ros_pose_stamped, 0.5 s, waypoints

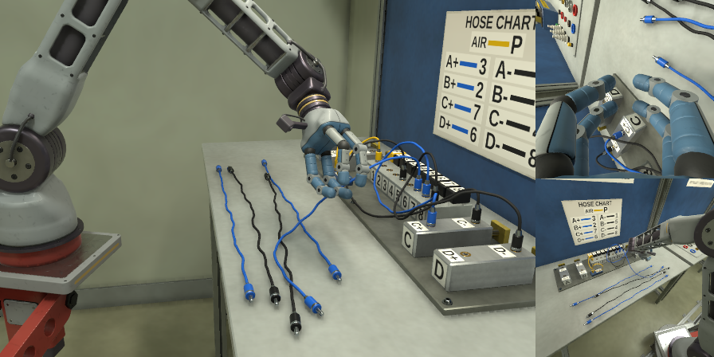R 300 -601 139, -68 -40 -62, 36 55 -75, 19, tips 18 -18 147, 18 18 146, -18 18 146, -18 -17 146. Base. Camera -469 -620 402, 93 18 -32, 19 -98 0
pose: {position: {x: 0.3002, y: -0.6015, z: 0.1392}, orientation: {x: -0.327, y: -0.838, z: 0.342, w: 0.271}}
gripper: {position: 0.0194}
thumb: {thumb_x: 0.0182, thumb_y: -0.0179, thumb_z: 0.1469}
index: {index_x: 0.0184, index_y: 0.0175, index_z: 0.1465}
middle: {middle_x: -0.0184, middle_y: 0.0175, middle_z: 0.1464}
ring: {ring_x: -0.0184, ring_y: -0.0173, ring_z: 0.1463}
base: {forward: 0.0000, left: 0.0000, turn_left: 0.000}

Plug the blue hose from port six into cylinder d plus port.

pose: {position: {x: 0.2458, y: -0.5960, z: 0.1280}, orientation: {x: -0.609, y: -0.733, z: 0.251, w: 0.170}}
gripper: {position: 0.0198}
thumb: {thumb_x: 0.0182, thumb_y: -0.0180, thumb_z: 0.1469}
index: {index_x: 0.0184, index_y: 0.0178, index_z: 0.1465}
middle: {middle_x: -0.0184, middle_y: 0.0181, middle_z: 0.1464}
ring: {ring_x: -0.0184, ring_y: -0.0180, ring_z: 0.1465}
